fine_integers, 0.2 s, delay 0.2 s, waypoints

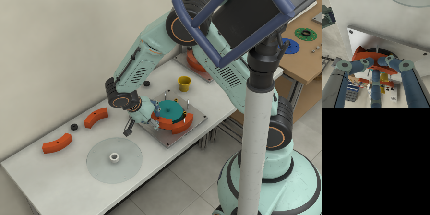R 362 39 918, -14 -51 -85, 92 -38 8, 17, tips 0 -14 144, 13 5 144, -20 11 146. Base. Camera -211 755 1932, 42 -55 -72, -79 -61 1
36244,3875,91766,22717,14829,-5744,1715,0,-1373,14443,1253,476,14404,-1983,1084,14607,0,0,0

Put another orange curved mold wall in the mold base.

36403,3997,91566,22627,15021,-6045,224,0,-1268,14390,1039,554,14314,-1388,747,14294,25,49,0
